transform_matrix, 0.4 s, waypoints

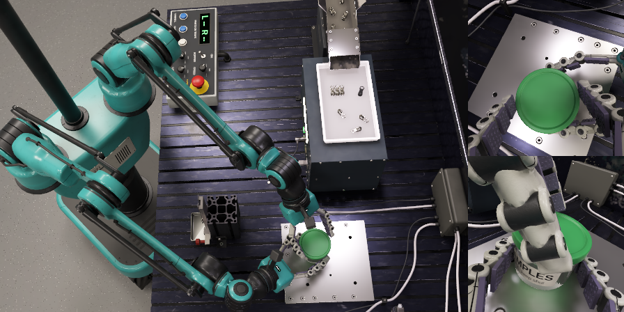R 799 188 34, 17 93 -32, 98 -17 0, 73. L 797 192 82, 51 -9 -86, -18 -98 -1, 84. Camera 1029 -183 1463, -37 27 -89, 71 70 -8
right matrix: 0.052 0.985 0.166 0.799 0.321 -0.174 0.931 0.188 0.946 0.005 -0.325 0.034; gripper: 0.073
left matrix: 0.843 -0.183 0.506 0.797 -0.162 -0.983 -0.086 0.192 0.513 -0.010 -0.858 0.082; gripper: 0.084

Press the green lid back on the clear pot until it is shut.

right matrix: 0.053 0.985 0.166 0.799 0.321 -0.174 0.931 0.188 0.946 0.003 -0.326 0.033; gripper: 0.068
left matrix: 0.843 -0.183 0.506 0.798 -0.162 -0.983 -0.086 0.193 0.513 -0.009 -0.859 0.070; gripper: 0.074
